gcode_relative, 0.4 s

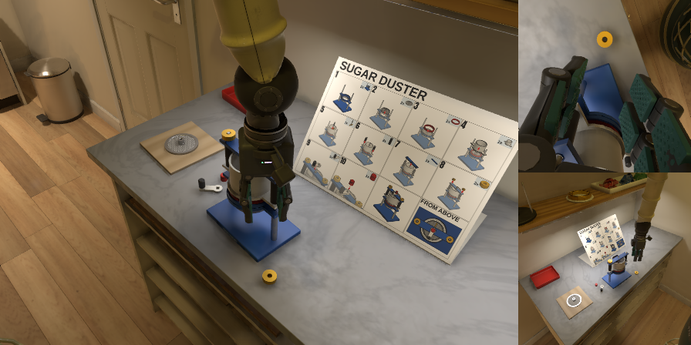R 423 -499 182, 0 0 -100, -39 92 0, 44. Base. Camera -46 -655 680, 72 25 -65, 33 -94 0

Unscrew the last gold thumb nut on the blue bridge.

G91 G1 X26.3 Y23.9 Z37.0 A-0.1 B0.0 C-43.3 S44.3
